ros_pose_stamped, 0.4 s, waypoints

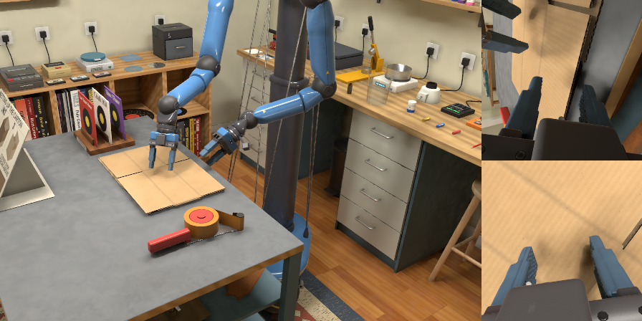R 606 -27 49, 40 23 -89, 50 -86 0, 62. L 441 45 47, 83 -21 -52, -51 13 -85, 44. Base. Camera 1603 1209 931, -67 -57 -48, -66 75 3
right_pose: {position: {x: 0.6055, y: -0.0271, z: 0.0486}, orientation: {x: -0.938, y: -0.254, z: -0.229, w: 0.060}}
right_gripper: {position: 0.0620}
left_pose: {position: {x: 0.4410, y: 0.0446, z: 0.0474}, orientation: {x: -0.534, y: 0.690, z: -0.385, w: 0.300}}
left_gripper: {position: 0.0442}
base: {forward: 0.0000, left: 0.0000, turn_left: 0.000}

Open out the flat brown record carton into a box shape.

right_pose: {position: {x: 0.6073, y: -0.0261, z: 0.0308}, orientation: {x: -0.939, y: -0.254, z: -0.225, w: 0.058}}
left_pose: {position: {x: 0.4581, y: 0.0400, z: 0.0343}, orientation: {x: -0.534, y: 0.691, z: -0.384, w: 0.300}}
base: {forward: -0.0001, left: 0.0000, turn_left: 0.000}
